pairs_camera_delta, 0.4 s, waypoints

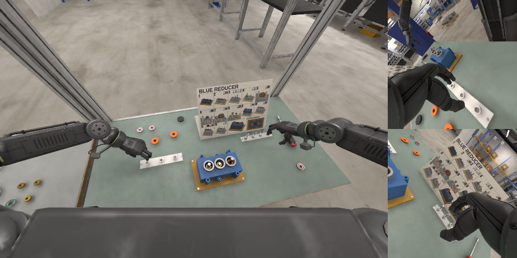R 369 39 586, -1 56 83, -51 -71 48, 49, tips 12 8 104, 20 70 106, 5 70 105, -8 33 55, -18 33 50. L -231 122 566, 0 56 83, -99 -13 9, 48, tips 13 -9 105, 20 -69 105, 5 -69 105, -8 -34 55, -18 -33 50. Base. Head 0 56. Camera 1550, 0 -56 -83

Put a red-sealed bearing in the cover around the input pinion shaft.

R: position x=+0 y=+0 z=+0 grip=-1 thumb thumb_x=+0 thumb_y=+0 thumb_z=+0 index index_x=+0 index_y=+0 index_z=+0 middle middle_x=+0 middle_y=+0 middle_z=+0 ring ring_x=+0 ring_y=+0 ring_z=+0 little little_x=+0 little_y=+0 little_z=-1 | L: position x=-34 y=-51 z=+59 rotation rx=-0.1 ry=-13.2 rz=-19.7 grip=+1 thumb thumb_x=+0 thumb_y=+0 thumb_z=+0 index index_x=+0 index_y=+0 index_z=+0 middle middle_x=+0 middle_y=-1 middle_z=+0 little little_x=+0 little_y=+0 little_z=+0 | base forward=+0 left=+0 turn_left=+0.0 | head pan=-0.2 tilt=+0.0
